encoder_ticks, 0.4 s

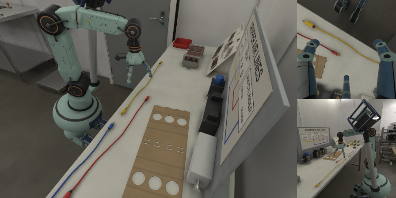R joints -22 -17 105 -5 79 -68, 331 101 129, 0 0 -100, 0 100 0, 142, tips 0 -81 147, 70 40 147, -70 40 147. Torso joints 36. Base. Camera 678 -542 618, -29 68 -67, 92 40 1
1802,1860,3240,1990,2945,1275,142,0,-81,147,70,40,147,-70,40,147,36,0,0,2048

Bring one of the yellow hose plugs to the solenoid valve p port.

1802,1860,3241,1990,2945,1275,83,0,-40,153,41,24,153,-41,24,153,36,0,0,2048
